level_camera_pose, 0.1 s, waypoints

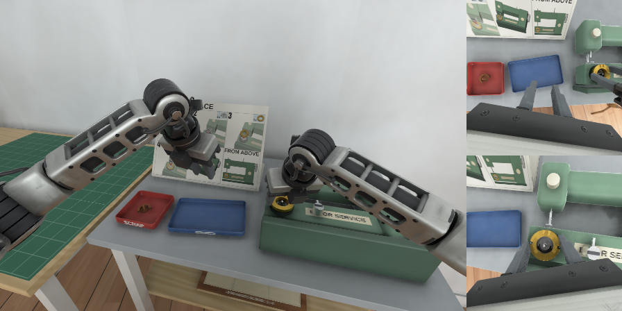R 124 370 421, -5 90 43, 99 0 12, 56. L -70 292 432, 19 91 37, 90 0 -45, 30. Camera 497, 0 50 87, 100 0 0
R531592355495590543599500512056 L482573358519591537590500455030

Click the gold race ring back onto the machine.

R531594355495590543599500512050 L482573358519591537589500455030
